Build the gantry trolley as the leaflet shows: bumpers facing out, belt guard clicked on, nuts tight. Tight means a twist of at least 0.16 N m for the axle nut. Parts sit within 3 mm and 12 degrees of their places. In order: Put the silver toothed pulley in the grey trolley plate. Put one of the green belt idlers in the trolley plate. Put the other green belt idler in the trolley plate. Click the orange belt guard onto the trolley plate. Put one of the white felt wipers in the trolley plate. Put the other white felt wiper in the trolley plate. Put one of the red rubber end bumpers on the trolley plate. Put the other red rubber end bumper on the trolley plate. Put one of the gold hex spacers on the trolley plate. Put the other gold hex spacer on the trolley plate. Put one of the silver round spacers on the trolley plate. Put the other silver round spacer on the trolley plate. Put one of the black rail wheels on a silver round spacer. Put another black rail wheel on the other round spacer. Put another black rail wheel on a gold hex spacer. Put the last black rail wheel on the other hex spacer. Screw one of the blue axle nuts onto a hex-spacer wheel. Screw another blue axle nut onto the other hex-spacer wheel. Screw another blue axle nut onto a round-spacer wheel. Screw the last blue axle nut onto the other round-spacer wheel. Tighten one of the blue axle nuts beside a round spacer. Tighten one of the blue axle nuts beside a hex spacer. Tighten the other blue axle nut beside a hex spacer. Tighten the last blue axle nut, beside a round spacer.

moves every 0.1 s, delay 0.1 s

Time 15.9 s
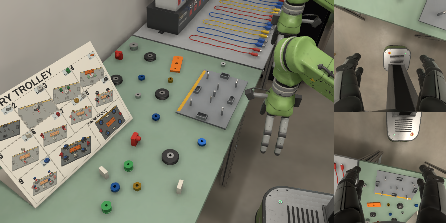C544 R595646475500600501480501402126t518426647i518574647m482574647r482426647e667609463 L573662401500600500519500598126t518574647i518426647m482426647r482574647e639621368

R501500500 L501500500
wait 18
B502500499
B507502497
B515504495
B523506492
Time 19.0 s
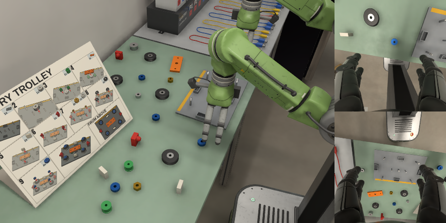C544 R559645483500600501470501405126t518426647i518574647m482574647r482426647e629609464 L530661412500600500530500596126t518574647i518426647m482426647r482574647e591621372

B561513478
B561513478
B560513478
B558513479
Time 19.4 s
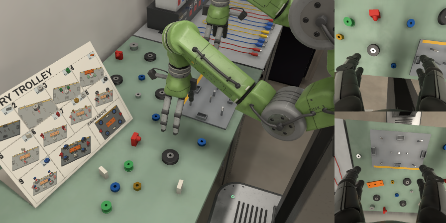C544 R539646489500600501464501407126t518426647i518574647m482574647r482426647e611609466 L505662420500600500535500594126t518574647i518426647m482426647r482574647e569621376

B554513480
B550511482
B545510484
B540509486
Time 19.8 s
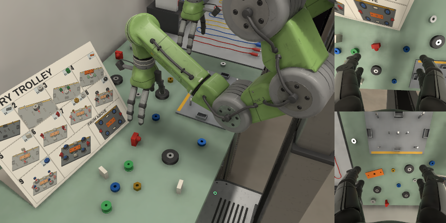C544 R518646497500600501458501409126t518426647i518574647m482574647r482426647e586609470 L480662431500600500541500591126t518574647i518426647m482426647r482574647e537621384

B533508488
B526506490
B519505493
B512503496
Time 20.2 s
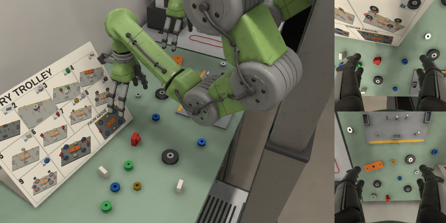C544 R508646502501600500455501410126t518426647i518574647m482574647r482426647e576609472 L468662436500600500544500590126t518574647i518426647m482426647r482574647e524621387

hold
R502499499
hold
hold
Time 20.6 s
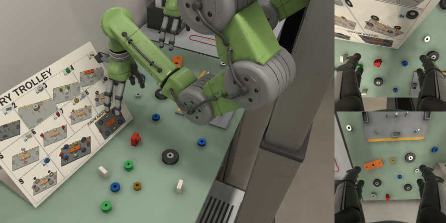C544 R508645502500600500455501411126t518426647i518574647m482574647r482426647e575609472 L468662437500600500544500590126t518574647i518426647m482426647r482574647e523621388

hold
hold
hold
hold
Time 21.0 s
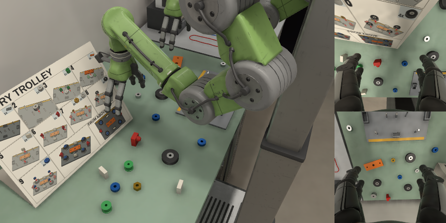C544 R507646502500600500455501411126t518426647i518574647m482574647r482426647e574609472 L468662437500600500544500590126t518574647i518426647m482426647r482574647e523621388

hold
R501500501
R494505508
R486511518t500503500i500498500m500498500r500502500e480513509 Le500499500
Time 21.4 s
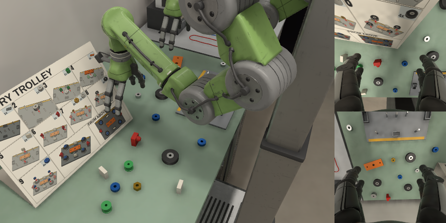C544 R507646504500600501455501411126t518426647i518574647m482574647r482426647e573610473 L468662437500600500544500590126t518574647i518426647m482426647r482574647e523621388

R476519531t500508500i500492500m500492500r500508500
R468524542t500512500i500488500m500488500r500512500e463510520
R464527546t500510500i500489500m500489500r500511500
R463529547t500508500i500489500m500489500r500511500
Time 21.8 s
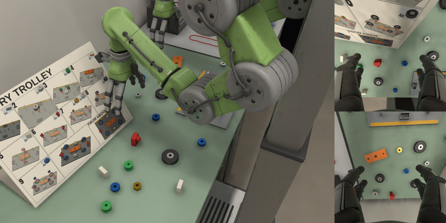C544 R496655517501600500455500411111t518436647i518564647m482564647r482436647e562614479 L468661437500600500544500590126t518574647i518426647m482426647r482574647e523621388

R464529548t500506500i500489500m500489500r500511500
R464527548t500505500i500489500m500489500r500511500e462505531 Le500499500
R462527548t500505500i500489500m500489500r500511500
R462527548t500507500i500489500m500489500r500511500
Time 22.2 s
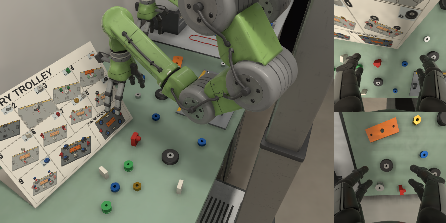C544 R478669541502600499455500411088t518445647i518549647m482549647r482451647e539617497 L468662437500600500544500590126t518574647i518426647m482426647r482574647e523620388

R464526545t500508500i500489500m500489500r500511500
R469523540t500509500i500489500m500489500r500511500
R477517529t500509500i500488500m500488500r500512500
R484511519t500509500i500488500m500488500r500512500
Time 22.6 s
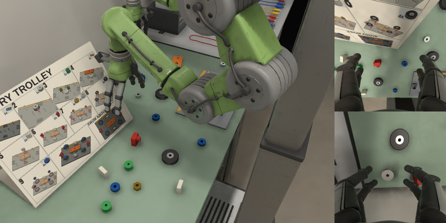C544 R465679557502600499455500411068t518454647i518538647m482538647r482462647e527614508 L468662437500600500544500590126t518574647i518426647m482426647r482574647e523620387

R492505508t500508500i500494500m500494500r500506500
Rt500511500i500494500m500494500r500506500
Rt500512499r500504499
R501499499t500503499i500494499m500494499r500506499
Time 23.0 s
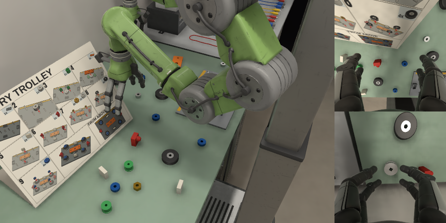C544 R462681561501600500455500411044t518468647i518528647m482528647r482472647e522611512 L468662437500600500544500590126t518574647i518426647m482426647r482574647e523620387

Rt500509497i500483495m500483495r500517495
R500501500500501501500t500504500i500499499m500499499r500501500
R501506499500507501500t500507499i500493498m500493498r500507498
R502513497501512500500t500500501i500508502m500508502r500492502
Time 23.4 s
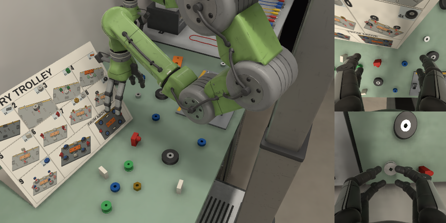C544 R462682561500600500451500413029t518475646i518520645m482520645r482480645e523612512 L468662437500600500544500590126t518574647i518426647m482426647r482574647e523620387

R502520496501509500500t500499501
R501522497t500500501i500501502m500501502r500499502
R501517499500501500500t500507501i500492501m500492501r500508501
R501509499t500511500i500489500m500489500r500511500
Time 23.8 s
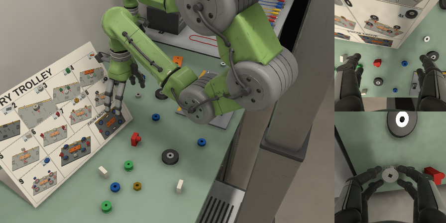C544 R462691560500600501444501417029t518476647i518522647m482522647r482478647e522614512 L468662437500600500544500590126t518574647i518426647m482426647r482574647e523620387

Rt500503500i500496499m500496499r500504499
R501500499t500508496i500486494m500487494r500514494
R501500499t500516492i500474487m500475487r500526487
Rt500521490i500469483m500469484r500532483
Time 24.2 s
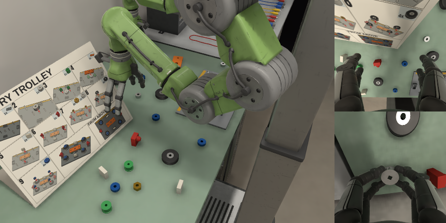C544 R462692560500600501444501417017t519483645i518516645m482515645r482483646e522614512 L468662437500600500544500590126t518574647i518426647m482426647r482574647e523620387

Ri500470484r500532483
Rt499519491
hold
R501497499i500470484m500473486
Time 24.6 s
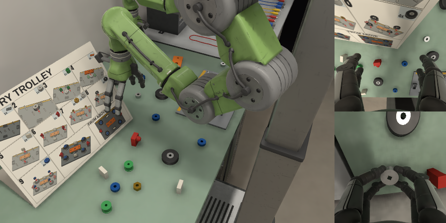C544 R462692560500600501444501417015t520484645i518515645m482513645r482484645e522614512 L468662437500600500544500590126t518574647i518426647m482426647r482574647e523620387

R501490499
R501481499
R501471500
R501465499
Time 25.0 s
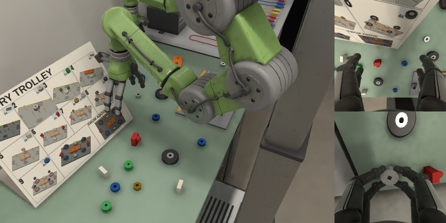C544 R462685560500600501444501417015t520484645i518515645m482513645r482484645e523614511 L468662437500600500544500590126t518574647i518426647m482426647r482574647e523620387

R501469499
R501479499
R500489500
hold
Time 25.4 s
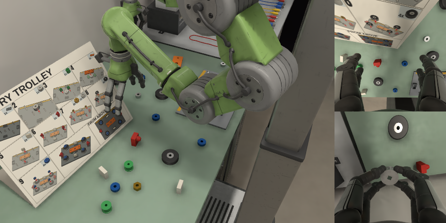C544 R462675560500600501444501417015t520484645i518515645m482513645r482484645e523611511 L468662437500600500544500590126t518574647i518426647m482426647r482574647e523620387

hold
R501498499
hold
B499500500
